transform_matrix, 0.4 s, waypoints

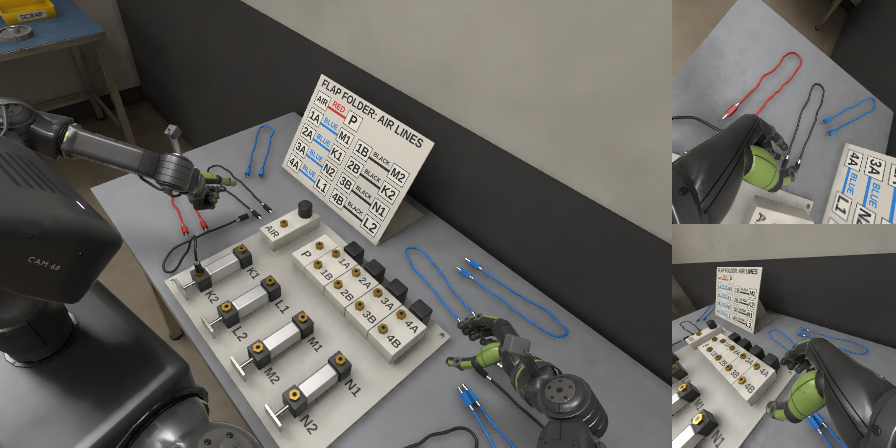R 469 -332 158, -11 67 -73, 99 17 1, 60, tips 15 10 125, 21 84 125, 4 85 125, -12 85 122, -28 87 110. L 519 330 111, 86 -19 -48, 23 -68 70, 14, tips 15 -26 125, 15 -67 125, 6 -43 74, -10 -40 66, -21 -39 59. Base. Camera 15 -362 826, 58 40 -71, 61 -79 6
right matrix: -0.127 0.986 -0.109 0.469 0.721 0.168 0.673 -0.332 0.682 0.007 -0.732 0.158; gripper: 0.060; thumb: 0.015 0.010 0.125; index: 0.021 0.084 0.125; middle: 0.004 0.085 0.125; ring: -0.012 0.085 0.122; little: -0.028 0.087 0.110
left matrix: 0.457 0.233 0.858 0.519 0.708 -0.680 -0.193 0.330 0.538 0.696 -0.476 0.111; gripper: 0.014; thumb: 0.015 -0.026 0.125; index: 0.015 -0.067 0.125; middle: 0.006 -0.043 0.074; ring: -0.010 -0.040 0.066; little: -0.021 -0.039 0.059
base: 0.000 0.000 0.000

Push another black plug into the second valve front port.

right matrix: -0.127 0.986 -0.110 0.468 0.720 0.168 0.673 -0.332 0.682 0.007 -0.731 0.158
left matrix: 0.599 0.127 0.791 0.525 0.481 -0.846 -0.229 0.324 0.640 0.518 -0.568 0.104; thumb: 0.015 -0.026 0.124; ring: -0.010 -0.041 0.066; little: -0.022 -0.040 0.059
